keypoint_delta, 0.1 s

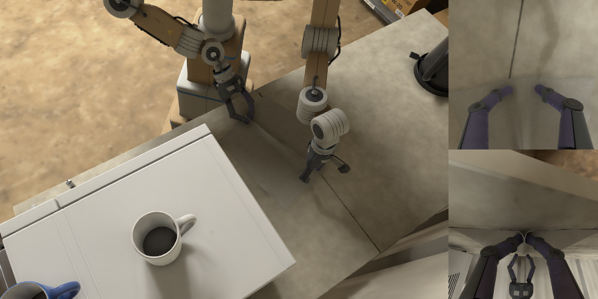R 123 942 566, 49 71 -50, 71 0 70, 0, tips 0 -6 146, 0 8 147. L 308 933 383, 10 99 -11, -71 0 -71, 37, tips 0 28 146, 0 -26 146. Camera 1837, 5 90 44, 100 -5 0

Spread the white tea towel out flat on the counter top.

R500503501499501500499501500t500525485i500464476 L502495510498500497503500506t500501500i500498500
